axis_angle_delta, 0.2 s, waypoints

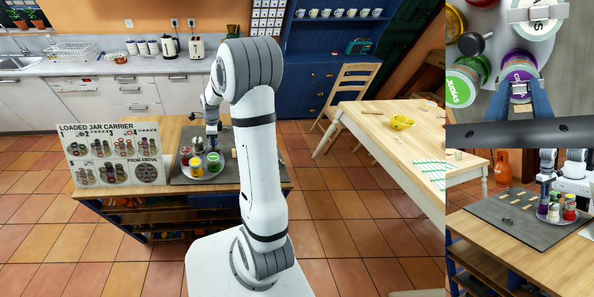R 560 6 125, 0 0 -100, 96 -27 1, 24. Camera 0 127 686, 65 -20 -73, -29 -96 0

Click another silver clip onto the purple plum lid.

position: 0.0 0.0 0.0; gripper: 3.6
